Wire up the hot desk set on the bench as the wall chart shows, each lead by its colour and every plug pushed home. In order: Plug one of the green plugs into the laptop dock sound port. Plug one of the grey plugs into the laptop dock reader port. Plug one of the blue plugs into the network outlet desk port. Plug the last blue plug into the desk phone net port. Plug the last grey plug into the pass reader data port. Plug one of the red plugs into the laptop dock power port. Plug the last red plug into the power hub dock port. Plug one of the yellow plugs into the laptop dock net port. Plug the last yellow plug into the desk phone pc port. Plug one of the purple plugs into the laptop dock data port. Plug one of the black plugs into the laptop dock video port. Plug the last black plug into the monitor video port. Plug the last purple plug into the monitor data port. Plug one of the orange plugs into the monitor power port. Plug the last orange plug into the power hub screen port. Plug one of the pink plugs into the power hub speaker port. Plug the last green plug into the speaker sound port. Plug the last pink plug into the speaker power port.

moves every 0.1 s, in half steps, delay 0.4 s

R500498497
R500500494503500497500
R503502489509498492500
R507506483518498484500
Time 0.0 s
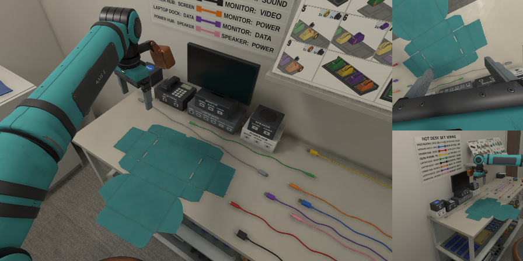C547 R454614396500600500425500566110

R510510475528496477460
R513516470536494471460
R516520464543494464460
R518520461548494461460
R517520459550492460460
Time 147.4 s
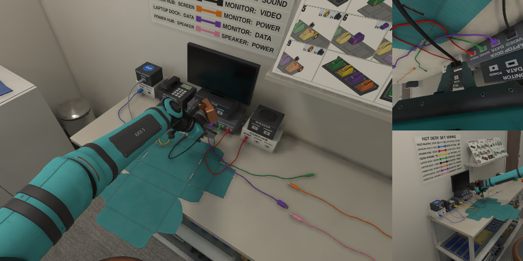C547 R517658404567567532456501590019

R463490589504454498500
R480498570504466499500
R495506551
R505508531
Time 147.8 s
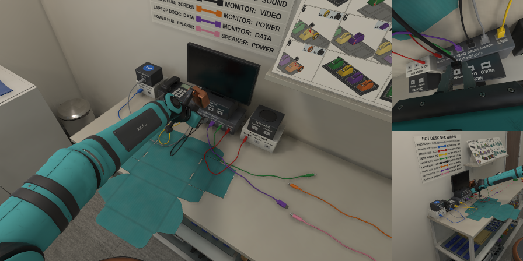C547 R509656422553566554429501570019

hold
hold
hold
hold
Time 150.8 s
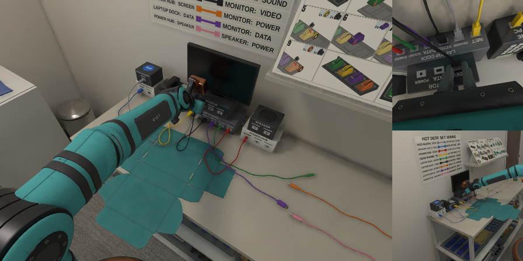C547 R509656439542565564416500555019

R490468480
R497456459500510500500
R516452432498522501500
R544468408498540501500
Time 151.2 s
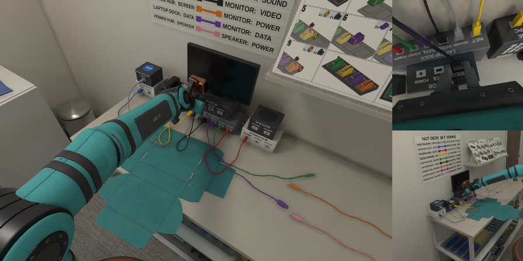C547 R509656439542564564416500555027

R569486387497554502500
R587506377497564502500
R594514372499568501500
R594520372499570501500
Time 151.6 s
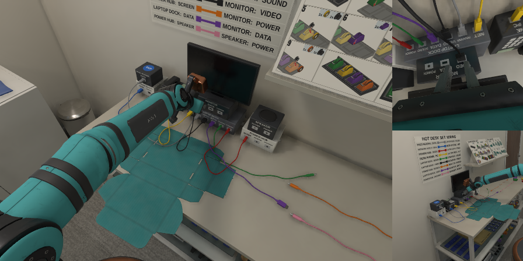C547 R510650430548565560422500562027

R593522369500570500500
R592524369498570499500
R589524368498570499500
R588526368499572497500
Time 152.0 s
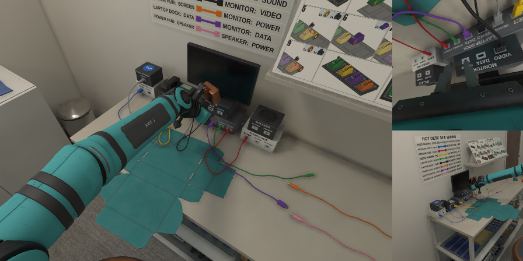C547 R524651411564566540448499585027

R585528370499572498500
R583530370498572498500
R581532371498570498500
R581532370498570498500
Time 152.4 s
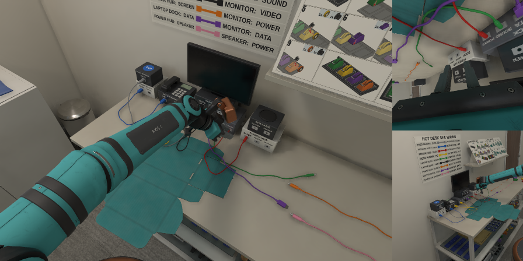C547 R537655393573566517478499598027

R579532371498570496500
R575530377497568497500
R569528387497564497500
R557522406497554497500
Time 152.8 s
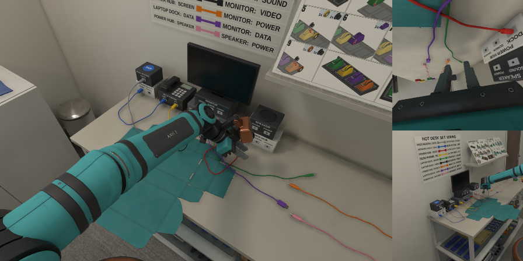C547 R550660373574566488517499599027

R544518426497542499500
R528512451497528499500
R515506472
hold
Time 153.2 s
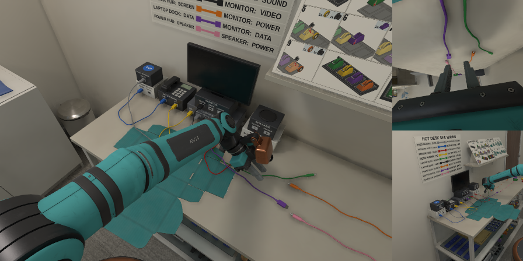C547 R563665352565565459554499584027

hold
hold
hold
hold
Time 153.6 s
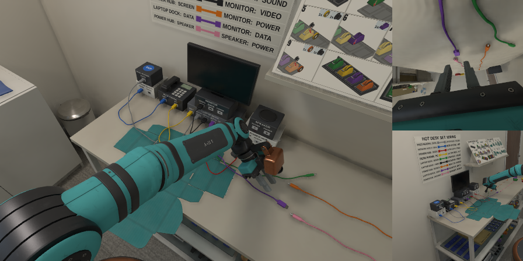C547 R567667346559564451563500577027

hold
R497498500
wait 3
R502500496
R514510486
R530522473
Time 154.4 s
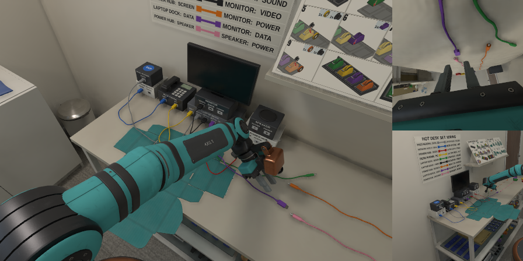C547 R567667346559564451564500577027

R548538460
R554548453
R549550459
R534542469
R519530482
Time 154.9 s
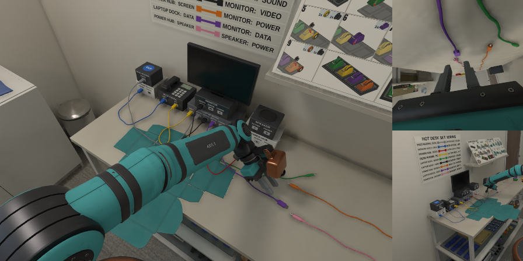C547 R570669344559564451564500577027

R508520491
R503510495
hold
hold
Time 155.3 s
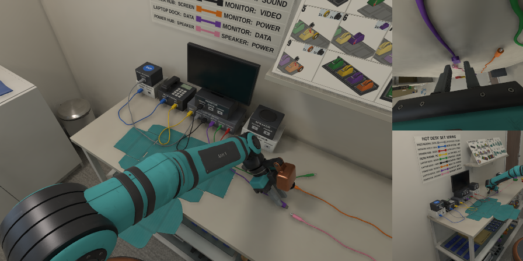C547 R577677338559564451564500577027

hold
R499498498500500500473
hold
hold
hold
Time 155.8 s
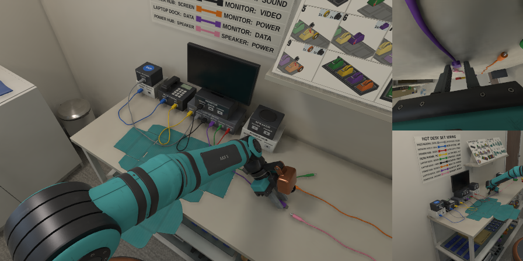C547 R578679337559564451564500577027

R498494501
R497478503500498500500
R493458511500494500500
R478446533503482500500
R458442562503466500500
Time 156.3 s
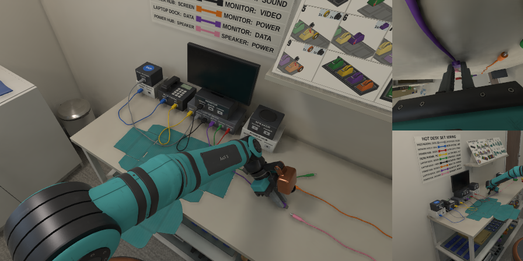C547 R578679337559564451564500577015

R437446592501450502500
R424450610501438502500
R418452620502434503500
R416452624504432503500
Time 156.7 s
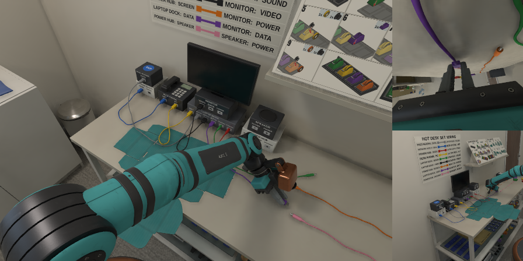C547 R577674340561564454560500580015

R413454625503430503500
R413456626502430501500
R409458626500430502500
R408460626502430502500
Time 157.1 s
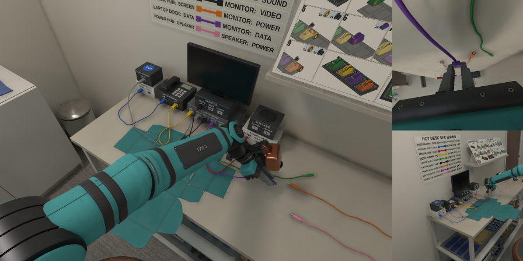C547 R567667354571565472536501593015

R407460627502430502500
R406460627502428502500
R403460625502428500500
R401460627502428499500
